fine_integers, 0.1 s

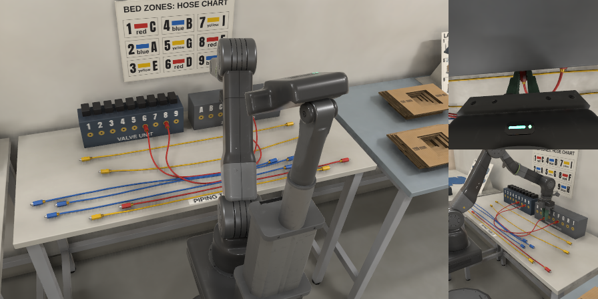R 592 -178 66, 0 0 -100, 0 -100 0, 15. Base. Camera -611 331 1006, 71 -28 -65, -33 -94 6
59241,-17770,6599,-31393,1,-5,1476,0,0,0

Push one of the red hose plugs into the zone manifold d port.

59224,-17793,6603,-31394,21,9,0,23,1,-3
